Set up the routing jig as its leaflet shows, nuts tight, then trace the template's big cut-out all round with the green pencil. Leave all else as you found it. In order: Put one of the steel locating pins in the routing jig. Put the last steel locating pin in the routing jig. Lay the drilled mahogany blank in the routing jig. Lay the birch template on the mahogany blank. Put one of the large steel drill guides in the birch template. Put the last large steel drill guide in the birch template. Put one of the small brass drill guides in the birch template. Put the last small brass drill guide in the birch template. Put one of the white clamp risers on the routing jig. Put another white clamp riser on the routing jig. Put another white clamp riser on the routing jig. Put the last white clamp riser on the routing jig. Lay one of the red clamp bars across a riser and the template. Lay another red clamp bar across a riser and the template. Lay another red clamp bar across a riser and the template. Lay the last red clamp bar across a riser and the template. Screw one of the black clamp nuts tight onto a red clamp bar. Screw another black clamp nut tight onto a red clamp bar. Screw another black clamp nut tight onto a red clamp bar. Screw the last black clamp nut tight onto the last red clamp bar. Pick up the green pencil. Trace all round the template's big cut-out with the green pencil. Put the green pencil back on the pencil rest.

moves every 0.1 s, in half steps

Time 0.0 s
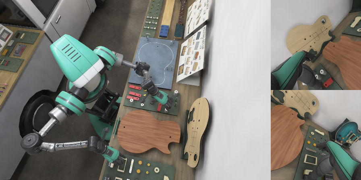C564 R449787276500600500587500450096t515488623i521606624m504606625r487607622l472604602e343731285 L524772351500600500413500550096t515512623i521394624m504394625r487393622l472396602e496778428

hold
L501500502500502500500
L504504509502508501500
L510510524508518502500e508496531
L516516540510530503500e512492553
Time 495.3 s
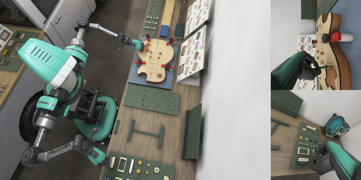C564 R432772272500600500578500438028t515525624i521568625m504569625r488569622l473571609e334751270 L498794492557570543434508574000t520463625i521451622m504459563r492471580l484472568e379745522

Lt501493498i500506498m501501506
Lt501493498i499507497m502501507
hold
hold
hold
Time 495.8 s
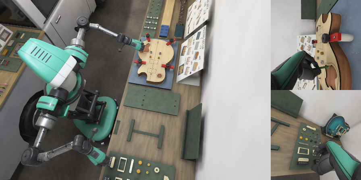C564 R432772272500600500578500438028t515525624i521568625m504569625r488569622l473571609e334751270 L498794492557570543434508574000t519462625i520452622m506460564r492470580l484472568e379745522

hold
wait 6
L499502496t501498500i501501499m498499499
L500504492t502497499i501501498m498499498
Lt502496499m497499498
Lt502495498i501501498r500500498l501500499
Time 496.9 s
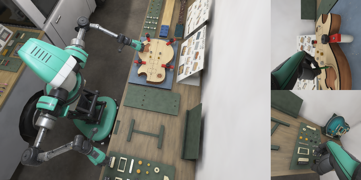C564 R432772272500600500578500438028t515525624i521568625m504569625r488569622l473571609e334751270 L498794491557570543434508574000t520463625i521452621m504459562r492471578l484472567e379746522

L503500503497500497500t502494498i500502499m499501500r500500497l501499498
L507500510493500496500t503492497m501502502
L508500515491500495500t501496499i499501501m502501503
L510502517491500493500m503501505
L512502516489500495500t500496500m503501507e498508501
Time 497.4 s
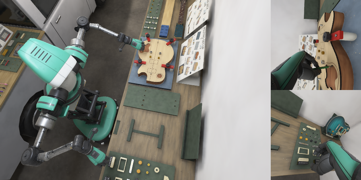C564 R432772272500600500578500438028t515525624i521568625m504569625r488569622l473571609e334751270 L499794494560570539434515574000t520462625i521452622m506460563r492471577l484471566e379745522

L514502517488500499500t500496500m502501507r500500498l501500499
L516502515489500503500t500494499m500501506r500500497
L519504512488500505500t501493498m497500505
L521502508491500508500t502493497m497499500
L518502501497500510500t501500499m498499497
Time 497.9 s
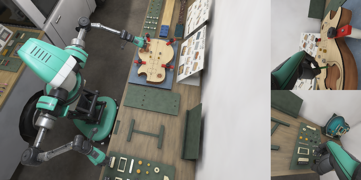C564 R432772272500600500578500438028t515525624i521568625m504569625r488569622l473571609e333751270 L504795497557575532434520572000t519460625i521451622m506460567r492470575l484471565e382747522

L518500497502500509500t502501499m498498494r500500498
L516500494502500507500t501503500m499499494r500500498l501500499
L514500494t501501500r500499497
L512500493t500500501m501501500
L495498503m501502503r500499497l500499499
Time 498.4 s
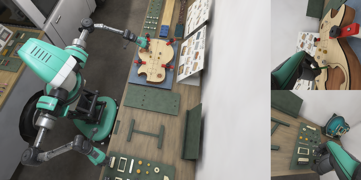C564 R432772272500600500578500438028t515525624i521568625m504569625r488569622l473571609e333751270 L508796496553578532433516572000t520463624i521452622m504459560r492470573l485472564e387749521

L491498504m502502506
Lt499498499m501501507
Lt499496499i499501499m501500509l501500499
Lt500495498i499502498m499499508l501499498
Lt501496499m498498503
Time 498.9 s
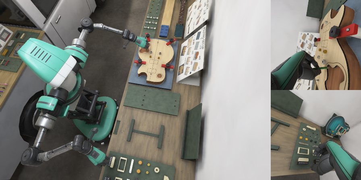C564 R432772272500600500578500438028t515525624i521568625m504569625r488569622l473571609e333751270 L507795496554578532433516572000t519462625i520451621m507461568r492469572l484471562e386748522

Lt501498499m498498498
Lt502499500i501504499m497498494r498499493l497497500
Lt503500500m498499492r498500493l497498499
Li501504500m499500493l497497499
Lt503499500m501503496l498497499
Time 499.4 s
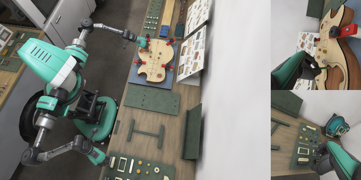C564 R432772272500600500578500438028t515525624i521568625m504569625r488569622l473571609e333751270 L507796496554578532433516572000t521463625i521454621m504457560r490469568l481468559e386749522

Lt502497499i500501500m503505500
Lt501494499i499499500m504503504l499497499
hold
hold
hold
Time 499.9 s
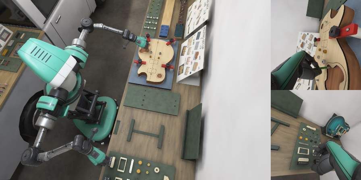C564 R432772272500600500578500438028t515525624i521568625m504569625r488569622l473571609e333751270 L507796496554578532433516572000t521464626i521452622m509460560r490469568l479464558e386749522

hold
L507504498495502509500t499496498i500500499m496500508l501498495
L512506493493504517500t498494497m496500509l502498493
L515504492493504509500t498492495l503498493
L512502495497502497500i500502499m497500508l501498496
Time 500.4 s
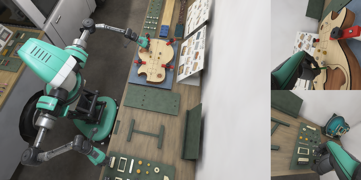C564 R432772272500600500578500438028t515525624i521568625m504569625r488569622l473571609e333751270 L509796495549583528433515573000t518461624i521451622m505460565r490469567l480462552e390750521

L509502498498500491500t501495498m498500505l499498499
L506502500501500488500t503498502i500505499m499501503l497499503
L506504502504500487500t505500503i499506498m501501500r500500497l497500505
L505502504504498487500t508501503i499507498m503501498l498502507
L503502503506498487500t508501502i499507497m503501497
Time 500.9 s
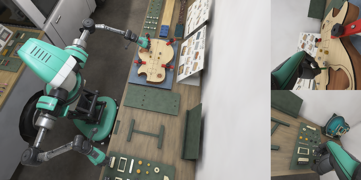C564 R432772272500600500578500438028t515525624i521568625m504569625r488569622l473571609e333751270 L511796495557577530435520573000t520463626i520454621m505460564r490469567l477462556e389750521

L501502502507500490500t507499500i500505497m503501497l501501500
L501502502509500492500t502496498i500500498m501501498l502500497
L501500504510500493500t495507499i501496500m499500500r499499498l503499495
L500500506510500495500t490509498i501495501m497500503r499499497l503498496
L502500509512498495500t486507497i501496502m496499506r499499496l502498496
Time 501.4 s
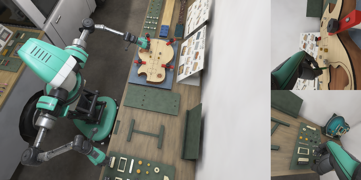C564 R432772272500600500578500438028t515525624i521568625m504569625r488569622l473571609e333751270 L511796497563569536436519575000t521469626i521453620m507460561r489468564l480462554e388750521

L504500509511498497500t496495498i500499502m497499508l501498498
L503500511509500498500t502491499i500500501m497499508l500499500
L500500515506500500500t506491501m498499509l499501502
L499502516506500500500m499499510l499502503
L499502516
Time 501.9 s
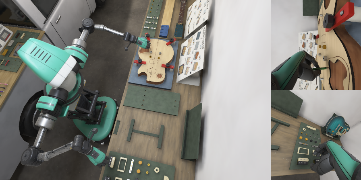C564 R432772271500600501578500438028t515525624i521568625m504569625r488569622l473571609e333751270 L511796499563566541436514575000t518465625i521451622m504460562r488468566l478462554e388750521

L498502520
L500502523496500499500t502497499m501500502l502499498
L501502525494500500500t504494498i499502499m502501503l502498497
L504504528494500500500t505492497m502502504l503497496
L505504524494500500500t505491496m501502505
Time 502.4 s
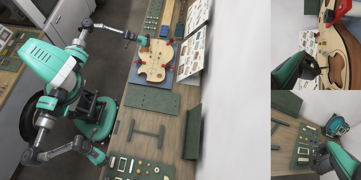C564 R432772272500600501578500438028t515525624i521568625m504569625r488569622l473571609e333751270 L511797505563567539436516575000t520463625i520451622m507459562r488468564l479462553e386748522

L505504524493500502500t504491496m499502506l501499498
L507504525491500502500t504489496m497501507l500501500
L510504522491500504500
L512502518493500504500t499499501m498500502l499502504
L515502515495500503500t498498501m498500503l499501505
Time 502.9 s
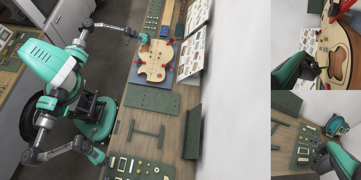C564 R432772272500600500578500438028t515525624i521568625m504569625r488569622l473571609e333751270 L513797510561572534436520574000t520463624i520451622m506460562r488468564l478463554e387749521

L516502511498502501500m498500504l499500505
L512502508t499496500i501502499l501499501
L508502509503500497500t501494499i501503499m500501506l502498498
L507502506508498494500t503492498i501504499m501501508l502498494
L505502506512498495500
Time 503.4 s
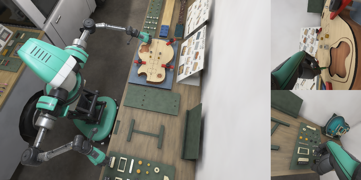C564 R432772272500600500578500438028t515525624i521568625m504569625r488569622l473571609e333751270 L515797512562570535436520574000t518464626i522452622m505459562r488468564l478462556e390750521

L503504505512498495500t503496497i498502499m500501503l501500498
L503504505511498497500t504495496i498501499m499501504l501501499
L503504505513500499500t504496495m498502505l501501500
L500504506515500500500t505492495
L497504510514498502500t505489496m497501508l501500501
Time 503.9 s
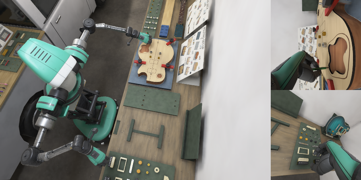C564 R432772271500600501578500438028t515525624i521568625m504569625r488569622l473571609e333751270 L516797513563565543436512576000t520464623i520453621m506459561r488468564l478463554e389750521

L497504512513498506500t504486498m497500509l501499501
L495504509510498507500
L496504507510498507500
L495504509508498509500t504491498i501502499m501503505l501498498
L495506509507498510500t506492498i501505498m502503504
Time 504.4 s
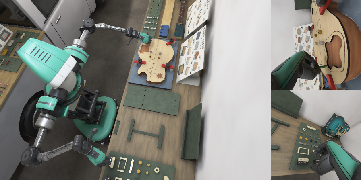C564 R432772271500600501578500438028t515525624i521568625m504569625r488569622l473571609e333751270 L514797515558564550434501575000t520459624i520450622m505458561r488468567l478463555e390750521

L494506507507498512500t507493497i501507496m503503503l501497497
L493506504505498512500t508492497i499509495
L493506502502498513500t505491496m500504503
L496504501501498513500t501491497i498505498m497503504l500500501
L496504501t498490497i499503500m496502505l500502503
